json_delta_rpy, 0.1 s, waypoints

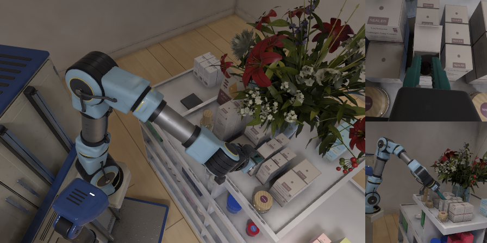R 262 -660 99, 51 -51 -69, -71 -70 -1, 14. Camera -168 -500 809, 59 12 -80, 20 -98 0

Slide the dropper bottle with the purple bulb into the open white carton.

{"arm": {"position": {"x": -3.0, "y": 4.0, "z": 7.5}, "rotation": {"roll": 0.3, "pitch": 0.4, "yaw": 0.5}}}
